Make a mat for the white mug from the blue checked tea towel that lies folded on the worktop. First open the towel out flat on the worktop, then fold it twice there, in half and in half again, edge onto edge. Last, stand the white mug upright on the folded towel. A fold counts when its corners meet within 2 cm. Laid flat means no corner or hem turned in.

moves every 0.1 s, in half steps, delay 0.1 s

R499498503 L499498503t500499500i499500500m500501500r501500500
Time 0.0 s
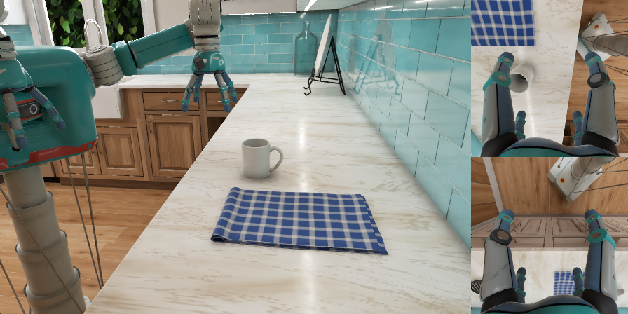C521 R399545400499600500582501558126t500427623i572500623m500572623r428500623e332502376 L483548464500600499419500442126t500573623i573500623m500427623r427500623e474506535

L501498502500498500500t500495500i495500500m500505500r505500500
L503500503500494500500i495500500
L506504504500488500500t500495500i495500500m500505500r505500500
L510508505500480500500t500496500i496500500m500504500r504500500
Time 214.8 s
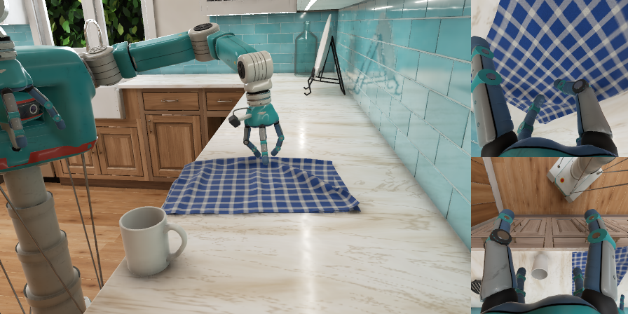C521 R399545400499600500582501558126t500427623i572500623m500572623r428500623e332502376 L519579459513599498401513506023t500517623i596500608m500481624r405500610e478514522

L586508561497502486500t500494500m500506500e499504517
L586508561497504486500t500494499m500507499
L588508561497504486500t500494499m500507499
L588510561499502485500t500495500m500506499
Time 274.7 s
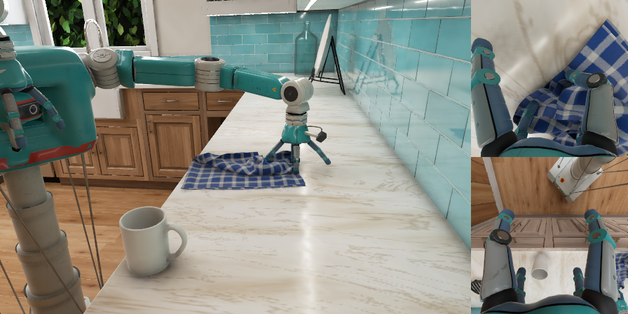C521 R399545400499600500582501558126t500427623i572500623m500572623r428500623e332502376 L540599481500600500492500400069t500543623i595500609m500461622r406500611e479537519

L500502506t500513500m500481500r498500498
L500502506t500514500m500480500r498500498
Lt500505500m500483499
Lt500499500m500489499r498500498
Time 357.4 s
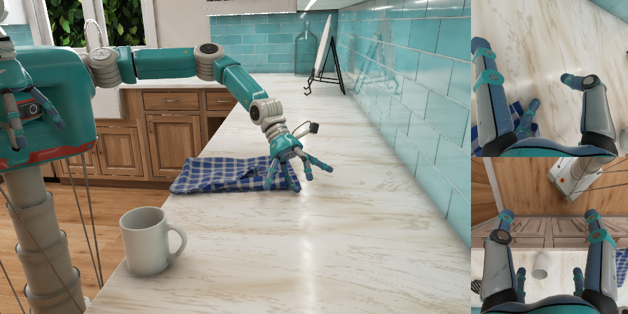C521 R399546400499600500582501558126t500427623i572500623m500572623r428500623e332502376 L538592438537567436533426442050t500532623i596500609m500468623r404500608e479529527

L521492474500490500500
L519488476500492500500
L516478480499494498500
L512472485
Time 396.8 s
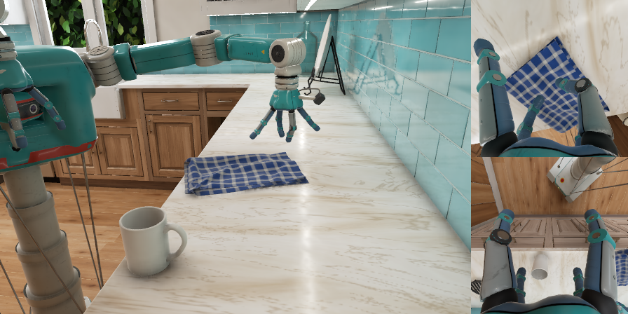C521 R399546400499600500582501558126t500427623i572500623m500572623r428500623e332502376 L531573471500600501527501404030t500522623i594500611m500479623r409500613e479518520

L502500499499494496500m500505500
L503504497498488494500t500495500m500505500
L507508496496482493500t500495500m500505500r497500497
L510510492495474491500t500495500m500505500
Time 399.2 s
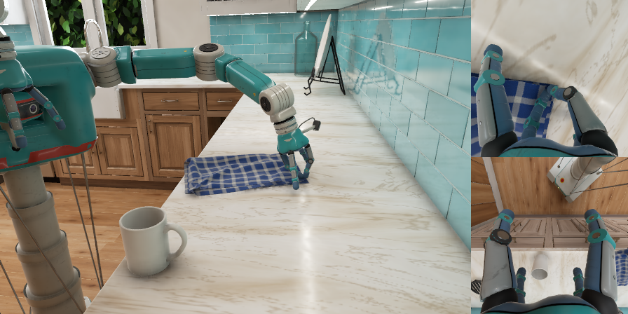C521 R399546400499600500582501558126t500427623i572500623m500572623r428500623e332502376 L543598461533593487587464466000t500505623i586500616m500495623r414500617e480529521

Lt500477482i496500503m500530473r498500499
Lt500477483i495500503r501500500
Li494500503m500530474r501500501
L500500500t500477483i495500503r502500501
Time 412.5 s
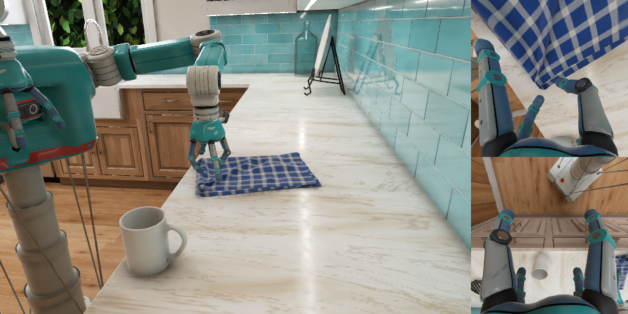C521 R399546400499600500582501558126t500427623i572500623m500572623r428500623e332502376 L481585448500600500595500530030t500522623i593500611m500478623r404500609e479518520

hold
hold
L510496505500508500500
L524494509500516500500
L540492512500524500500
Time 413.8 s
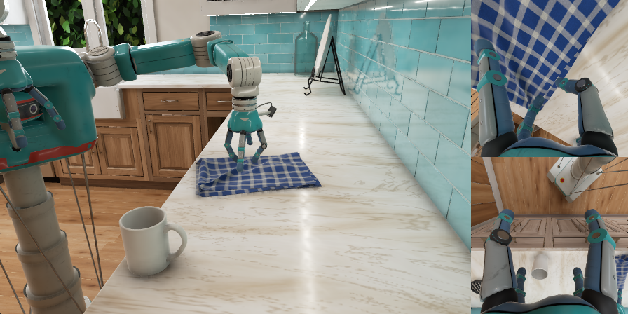C521 R399546400499600500582501558126t500427623i572500623m500572623r428500623e332502376 L506581454500600500598500481030t500522623i593500611m500478623r404500609e479519521

L555496513500536500500
L555498513500534500500
L555502513500534500500
L554504511499534498500
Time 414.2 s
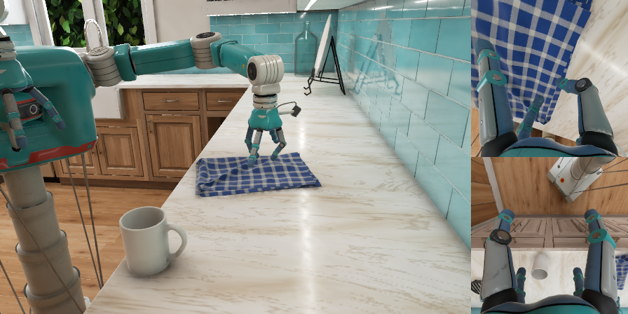C521 R399546400499600500582501558126t500427623i572500623m500572623r428500623e332502376 L518581457500600500590500456030t500522623i593500611m500478623r404500609e479520518

L554504511499534498500
L554504511500534500500
L552504510500532500500
L541502507499526498500
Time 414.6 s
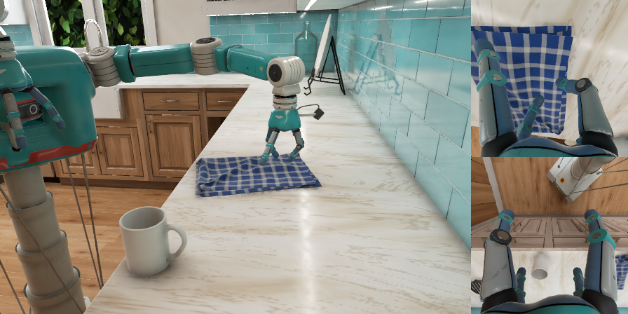C521 R399545400499600500582501558126t500427623i572500623m500572623r428500623e332502376 L531583459499600500575500434030t500522623i593500611m500478623r404500609e479524510

L527500505499518498500
L513498506
L503498503
hold
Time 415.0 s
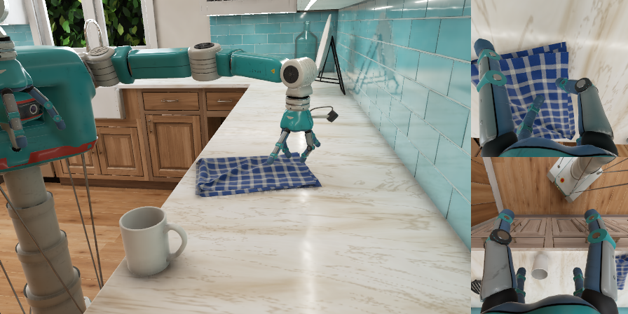C521 R399546400499600500582501558126t500427623i572500623m500572623r428500623e332502376 L537584460500600500565500424030t500522623i593500611m500478623r404500609e478527503

hold
L498500501500508500500t500499500
L497504499500516500500
L497512497500524500500
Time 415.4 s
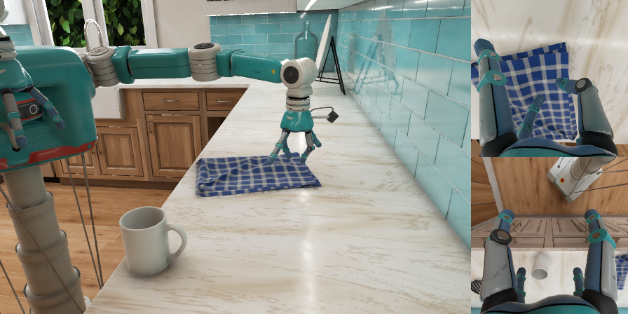C521 R399546400499600500582501558126t500427623i572500623m500572623r428500623e332502376 L537584461500600500563500423030t500522623i593500611m500478623r404500609e478527503

L497516497500532500500
L497518497500536500500
L497518497500536500500
L497516497500536500500
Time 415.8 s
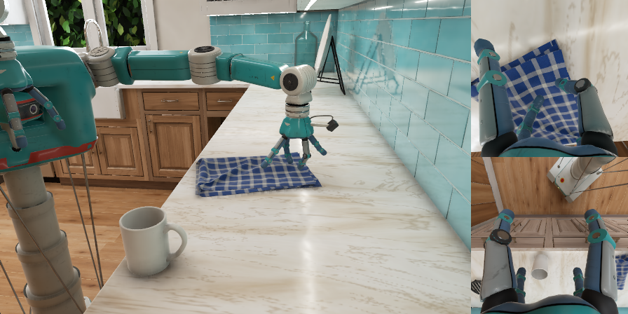C521 R399546400499600500582501558126t500427623i572500623m500572623r428500623e332502376 L537588460500600500544500410029t500521623i593500611m500478623r404500609e478529502

L497516497499536498500
L497518497499534498500
L497518497500532500500
L499518496500526500500
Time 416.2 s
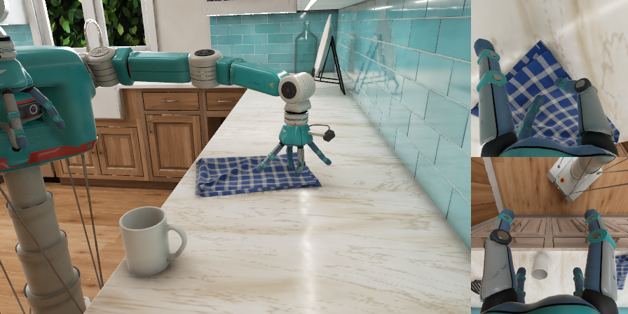C521 R399546400499600500582501558126t500427623i572500623m500572623r428500623e332502376 L536593458501600500515500401029t500521623i593500611m500478623r404500609e478531502

L499518498500518500500
L498520501
L499518503500502500500
L499510503
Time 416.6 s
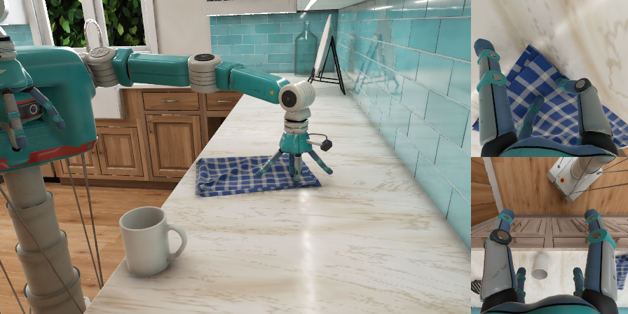C521 R399546400499600500582501558126t500427623i572500623m500572623r428500623e332502376 L536597458501600500504500400029t500521623i593500611m500478623r404500609e478534500

hold
Lt500501500
hold
Lt500497501m500504500
Lm500505500
Lt500496501m500505500
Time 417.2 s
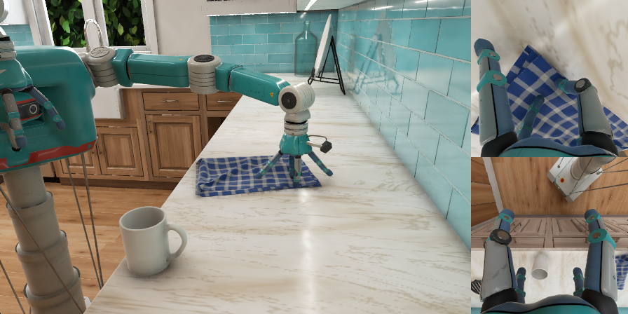C521 R399546400499600500582501558126t500427623i572500623m500572623r428500623e332502376 L536598458501600500504500400026t500519623i593500611m500479623r404500609e478535499

Lt500495500m500506500
Lt500495500m500506500
Lt500495500m500506500
Lt500495500m500507499
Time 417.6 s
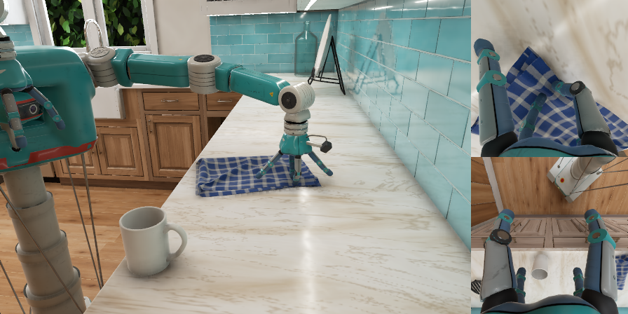C521 R399546400499600500582501558126t500427623i572500623m500572623r428500623e332502376 L536598458501600500504500400015t500513623i594500611m500485624r404500609e478535499

Lt500498500m500507499
Lt500500499m500508499
Lt500498499m500504498
Lt500488494i501500499m500516490r501500500
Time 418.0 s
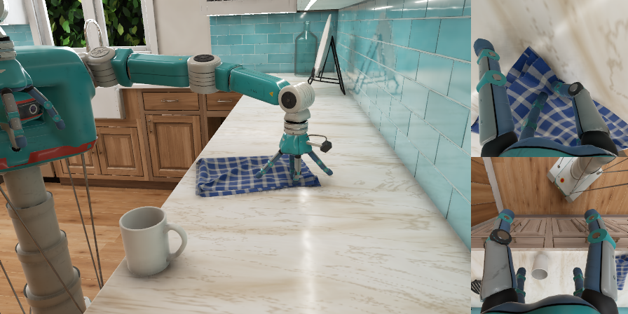C521 R399545400499600500582501558126t500427623i572500623m500572623r428500623e332502376 L536598458501600500504500400012t500513624i594500611m500488625r404500609e478534499

Lt500480489i499500501m500527481r503500502
Lt500477484i496500503m500532474r505500504
Lt500481487i495500504m500529477r505500504
Li495500504r504500503
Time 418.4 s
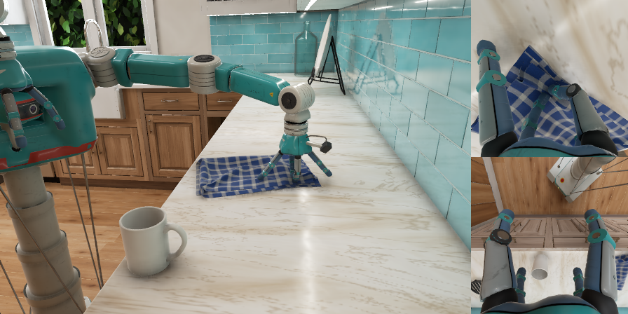C521 R399545400499600500582501558126t500427623i572500623m500572623r428500623e332502376 L536598458501600500504500400001t500506621i591500613m500492622r411500614e478535499

Li494500504
Li496500503r502500501
hold
Li498500501
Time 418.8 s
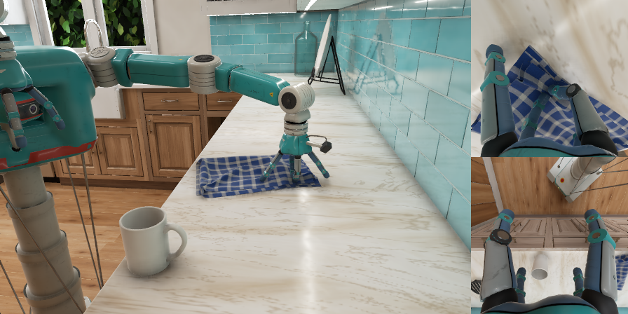C521 R399545400499600500582501558126t500427623i572500623m500572623r428500623e332502376 L536598458501600501504500400001t500506621i585500617m500492622r416500618e478535499

L498494501i499500500r498500499
L498482501
L500478500i497500501
L499486498497500499500i495500503
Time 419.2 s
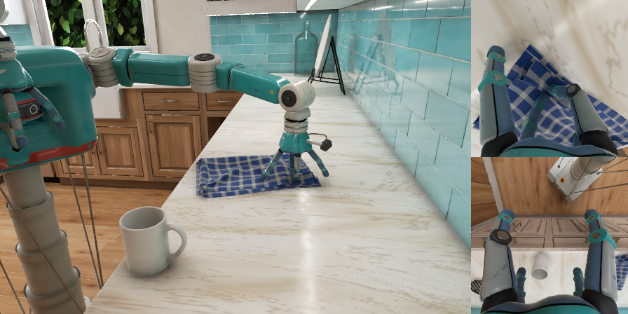C521 R399546400499600500582501558126t500427623i572500623m500572623r428500623e332502376 L536597458500600501504501400000t500506621i584500618m500493622r417500619e478534500

L499494496497500497500i494500503
Li495500503
hold
Li497500501
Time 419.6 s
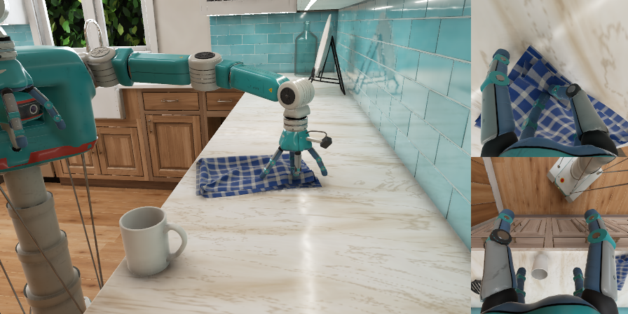C521 R399546400499600500582501558126t500427623i572500623m500572623r428500623e332502376 L536596457502600499504499400000t500506621i578500621m500493622r415500618e478533501

Li499500500
hold
Li499500500
L501498502i499500500
L500504500
L501508496501500502500
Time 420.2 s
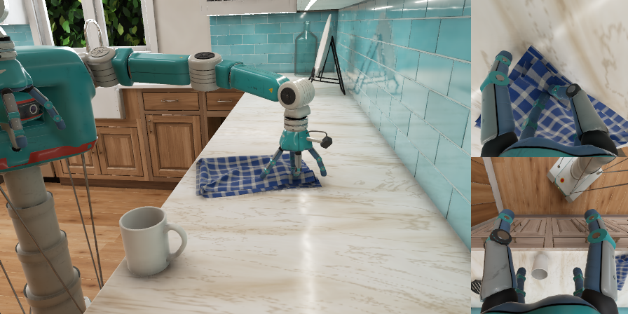C521 R399546400499600500582501558126t500427623i572500623m500572623r428500623e332502376 L537596457502600499504499400000t500506621i575500622m500493622r415500618e478533501

L502510495
L501508496501498502500t500482487i501500500m500528478
L499506498t500487492i507500497m500521486r497500497
Lt500499499i515500492m500505497r496500497
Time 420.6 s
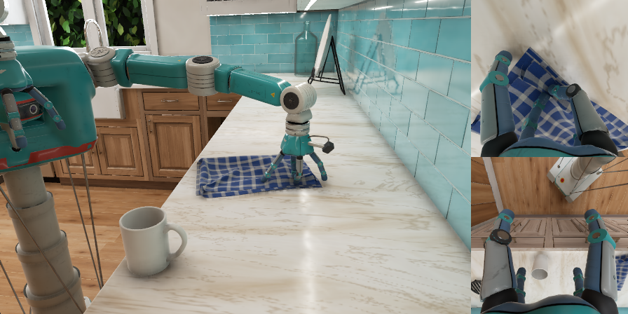C521 R399546400499600500582501558126t500427623i572500623m500572623r428500623e332502376 L537598456500600500505500400000t500506621i576500622m500493622r415500618e477535496

L499500503t500506502i515500491m500495501r491500493
L501500504t500509502i513500491m500492501
L502500506t500510502i509500493m500491502
L500500506t500511502i506500495m500493501
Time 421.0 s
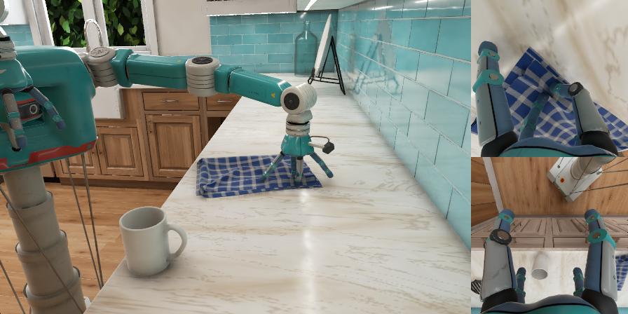C521 R399546400499600500582501558126t500427623i572500623m500572623r428500623e332502376 L537599456500600500505500400009t500511622i592500612m500488622r410500614e476535495

L500500506t500510502
L501500504t500511502m500495501r497500497
L501500504t500510502m500495501r497500497
L499500504t500510502m500493501
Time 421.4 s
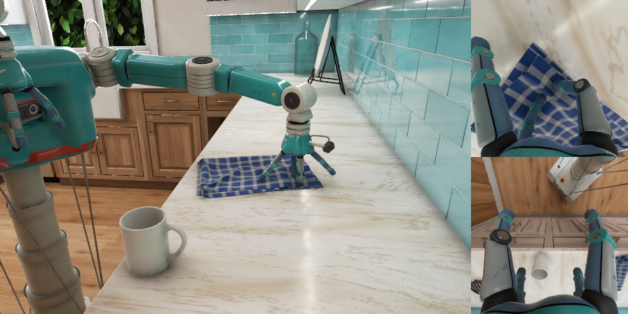C521 R399545400499600500582501558126t500427623i572500623m500572623r428500623e332502376 L538598457500600500505500400023t500519622i596500609m500483623r408500612e477535496

L500500506t500508501m500493500r498500498
L502502506t500508501m500493500
Lt500506501m500494500
Lt500503501m500501500r494500495
